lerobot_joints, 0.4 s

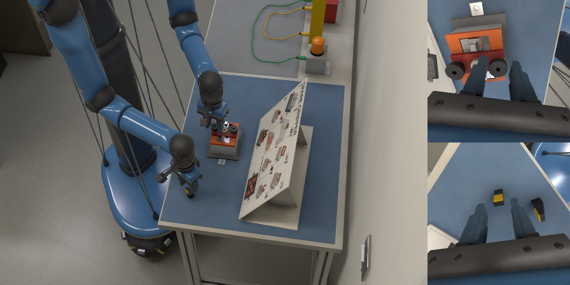R joints -6 1 92 0 -93 -80, 437 -179 75, 0 0 -100, -100 6 0, 38. L joints -32 -4 103 0 -99 136, 361 41 107, 0 0 -100, -97 -24 0, 36. Torso joints 818. Base. Camera 1196 -787 1682, -41 40 -82, 75 65 -6
{"right_j1.pos": -5.9, "right_j2.pos": 0.6, "right_j3.pos": 92.3, "right_j4.pos": -0.1, "right_j5.pos": -93.1, "right_j6.pos": -80.4, "right_grip.pos": 41, "left_j1.pos": -31.8, "left_j2.pos": -4.1, "left_j3.pos": 103.1, "left_j4.pos": 0.1, "left_j5.pos": -98.9, "left_j6.pos": 135.9, "left_grip.pos": 39, "t1.pos": 817.6, "forward.pos": 0.0, "left.pos": 0.0, "turn_left.pos": 0.0}

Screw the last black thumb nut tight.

{"right_j1.pos": -5.9, "right_j2.pos": 0.6, "right_j3.pos": 92.3, "right_j4.pos": -0.1, "right_j5.pos": -93.1, "right_j6.pos": -80.4, "right_grip.pos": 41, "left_j1.pos": -31.8, "left_j2.pos": -4.1, "left_j3.pos": 103.2, "left_j4.pos": 0.1, "left_j5.pos": -98.9, "left_j6.pos": 165.8, "left_grip.pos": 0, "t1.pos": 817.6, "forward.pos": 0.0, "left.pos": 0.0, "turn_left.pos": 0.0}
